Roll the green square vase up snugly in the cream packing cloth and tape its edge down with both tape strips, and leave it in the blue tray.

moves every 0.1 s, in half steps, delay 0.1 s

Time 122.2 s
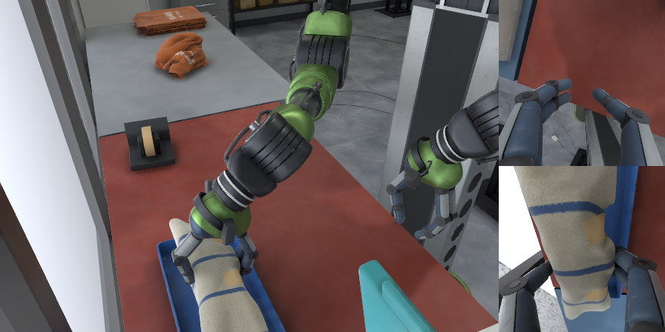C535 R481632363484598494593517534054t500461644i512532647m488534647e534581455 L566629385486598489438500579030t500524646i512477647m488477647e635601443

hold
hold
hold
hold
hold
hold
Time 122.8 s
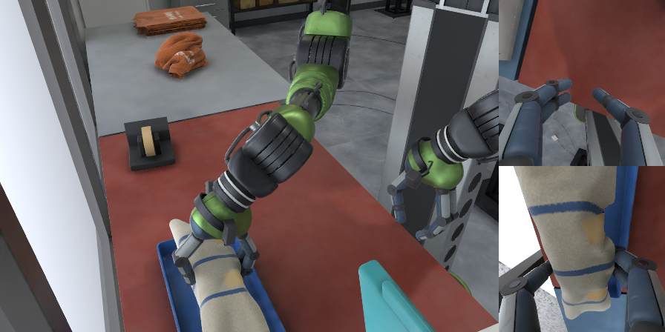C535 R481632363484599494593517534054t500461644i512532647m488534647e534581454 L566629385486598489438500579030t500524646i512477647m488477647e635601443

hold
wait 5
R500516504
R500536504
R498552504
R498556504
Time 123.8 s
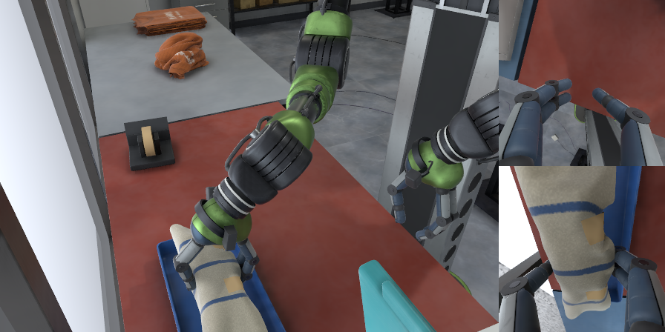C535 R481636363484599494593517534054t500461644i512532647m488534647e534581454 L566629385486598489438500579030t500524646i512477647m488477647e635601443

R498550504
R500542504
R500532502
R502530502
R502528502
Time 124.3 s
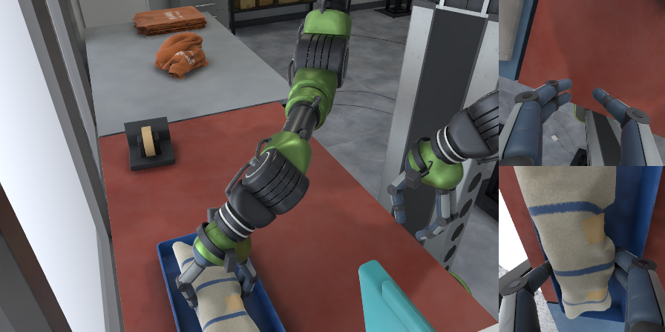C535 R480647363484599494593517534054t500461644i512532647m488534647e534580453 L566629385486598489438500579030t500524646i512477647m488477647e635601443

R502528502m500477494
R502518502t500518497i500486497m500486497
R501510504t500501501i500505500m500503500
Rt500489501i500518500m500516500
Rt500487501i500521500m500518500
